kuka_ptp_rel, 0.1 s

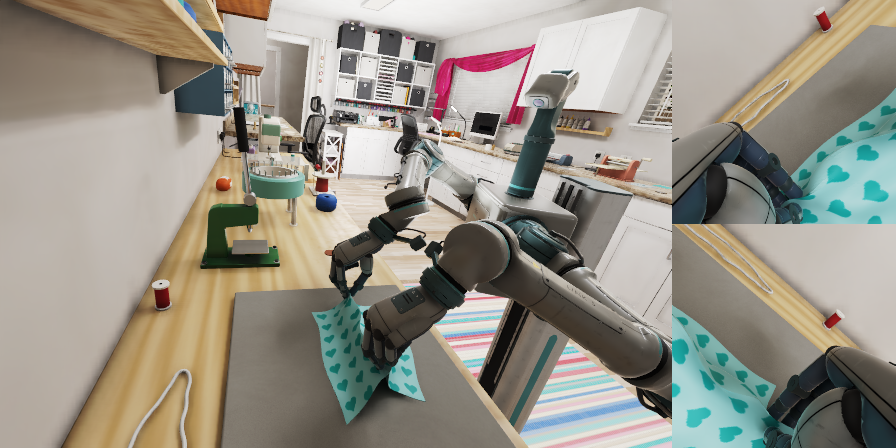R joints 120 -20 77 72 68 75 -128, 440 304 63, 0 0 -100, 91 42 0, 1, tips 17 37 120, 25 53 120, 6 53 122, -8 29 64, -17 31 57. L joints 112 122 92 130 -74 -99 61, 360 480 76, -1 -1 -100, -91 -41 1, 0, tips 15 -39 122, 24 -51 120, 6 -51 123, -8 -28 64, -17 -31 56. Torso joints 627. Camera 402 848 431, 13 -92 -37, -98 -19 11

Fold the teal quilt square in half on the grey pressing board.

R: GRIP(0.0)
L: PTP_REL {A1 0.08, A2 0.37, A3 -0.41, A4 -0.03, A5 -0.39, A6 0.46, A7 -0.54}
